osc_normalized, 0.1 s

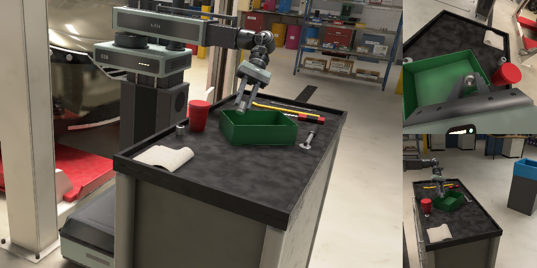R 303 615 1046, 68 0 -73, 37 -87 34, 29. Camera 1512 963 1414, -86 -35 -36, -41 91 9

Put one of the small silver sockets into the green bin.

[0.027, 0.027, -0.072, 0.006, 0.137, 0.026, 1.00]
